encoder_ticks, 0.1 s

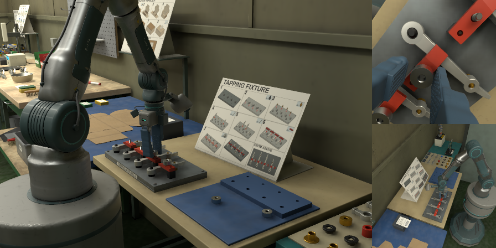R joints -21 25 126 0 29 92, 429 151 68, -1 0 -100, 94 33 -1, 35. Torso joints 225. Base. Camera -344 -984 560, 60 75 -28, 78 -63 -3
1812,2336,3478,2046,2381,3091,35,225,0,0,2048

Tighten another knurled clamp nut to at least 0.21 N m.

1798,2334,3481,2041,2381,2762,35,225,0,0,2048
